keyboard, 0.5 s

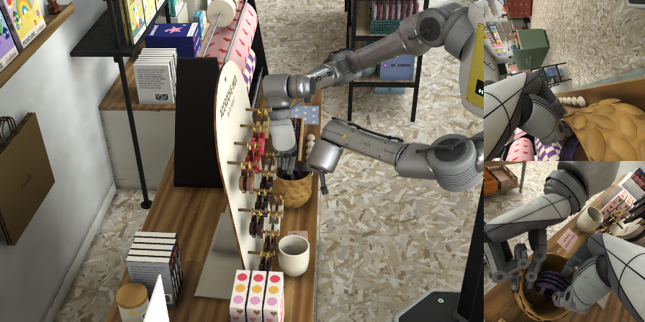R 75 1015 1446, -1 97 22, 7 22 -97, 14, tips 15 28 134, 17 70 135, 7 47 74, -11 45 65. L 131 1047 1483, -58 58 57, -77 -17 -62, 0, tips 17 -39 134, 18 -55 135, 7 -49 68, -12 -47 60. Camera 1140, -3 56 82, 100 6 0

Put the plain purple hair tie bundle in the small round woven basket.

R> d6 f32 w14 i1 x14
